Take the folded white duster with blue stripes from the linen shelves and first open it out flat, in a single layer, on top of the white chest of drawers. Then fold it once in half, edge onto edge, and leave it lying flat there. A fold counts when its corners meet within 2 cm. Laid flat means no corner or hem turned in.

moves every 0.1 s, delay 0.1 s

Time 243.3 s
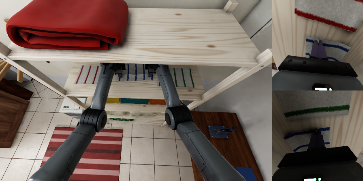C563 R526654362500600501503501400003e547613274 L471654360500600501496499600003e454616271 E500563

R501487488513501500500 L500487489512500501500
R501482486515500501500 L500483487515500501500
R500483483516500501500 L500483484516500500500
R500485480517500500500 L500485480516500500500
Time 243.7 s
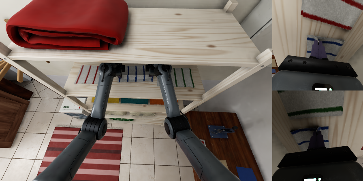C563 R527648357499598521503521402003e549627262 L471648355499598521496479598003e452628260 E500563

R501487478517500500500 L501486478517500501500
R501488476516500500500 L501488477517500501500
R501488476516500500500 L500488476517500501500
R500487476517500501500 L500487476517500500500
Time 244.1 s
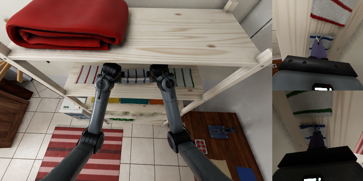C563 R527642348499591543502543410003e555637251 L472642346498591542497458591003e447637250 E500563

R501485477517500501500 L501485477516500500500
R501481477517500500500 L501481477516500500500
R500473476517500500500 L500473477517500501500
R500468474516499501500 L500467475517501501500
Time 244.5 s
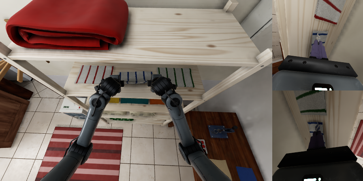C563 R527635337499576565502565424003e572643241 L472635336498577564497436577003e430642239 E500563

R500463475516499501500 L500462475517501500500
R501462476516500500500 L501462476516500500500
R502467481514500500500 L501467482513500500500
R501476487510500501500 L500476487510500500500
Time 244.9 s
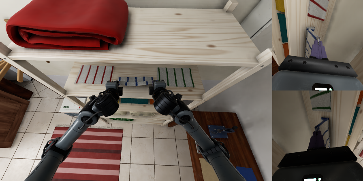C563 R527618324498555583502583445003e600632245 L473618323497556583498417556003e404631244 E500563

R500487493505500500500 L499487493
hold
L500500500500500500500
hold
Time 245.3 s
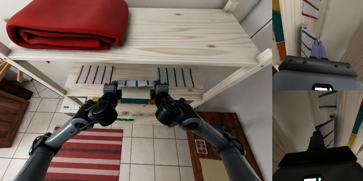C563 R527613322497550587502587450003e603628247 L473613320497551586498414551003e401629245 E500563

hold
hold
hold
hold
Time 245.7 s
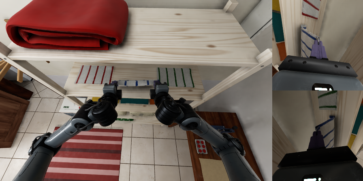C563 R527613322497550587502587450003e603628247 L473613320497550586498414550003e400629245 E500563

hold
hold
hold
hold
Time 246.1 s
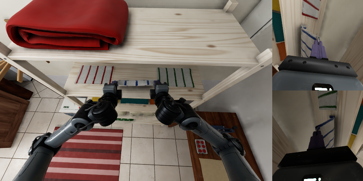C563 R527613322497550587502587450003e603628247 L473613320497550586498414550003e400629245 E500563

hold
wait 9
B498501501
B490505505
B478510510
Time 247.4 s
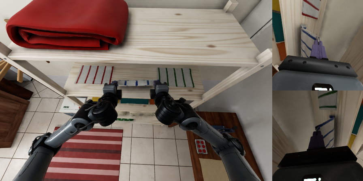C563 R527613322497550587502587450003e602629246 L473613320497550586498414550003e400629244 E500563

B466516515
L500501499 B456520520
B449523523
B445524525
